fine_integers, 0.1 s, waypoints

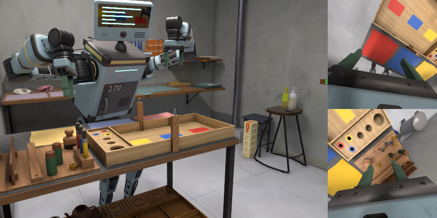R 464 -523 239, 26 -8 -96, 71 -65 25, 52. L 469 81 331, 0 0 -100, 0 -100 0, 110. Base. Camera 1330 -958 377, -65 73 -21, 74 67 -1
46447,-52253,23886,26824,12023,3089,5195,46874,8145,33143,31411,10,2,11000,0,0,0

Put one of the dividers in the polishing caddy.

46223,-56490,22886,27824,8946,3945,5096,46883,8148,33101,31416,22,7,11000,-74,-28,-1
